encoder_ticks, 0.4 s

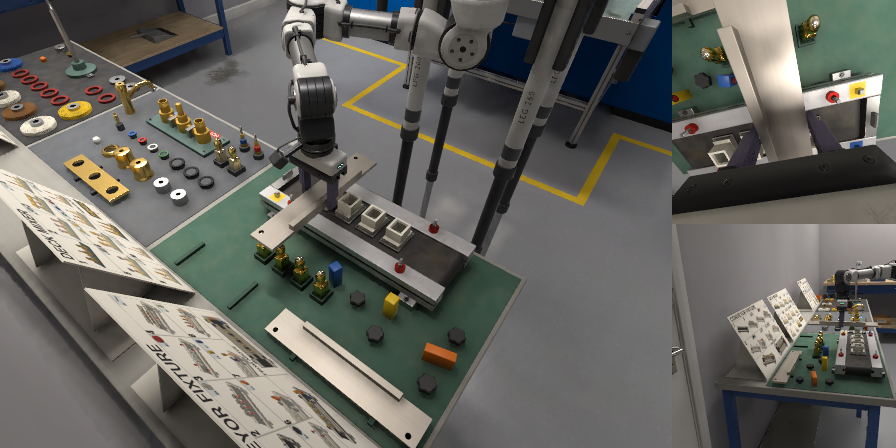R joints 70 93 -89 119 93 -89 50, 660 -81 152, 0 0 -100, -2 -100 0, 59. Torso joints 682. Base. Camera 1120 323 715, -54 -42 -73, -61 79 0
2849,3108,1032,3400,3105,1035,2615,59,682,0,0,2048

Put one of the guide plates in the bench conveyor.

2868,3111,1035,3459,3110,1040,2843,49,682,0,0,2048
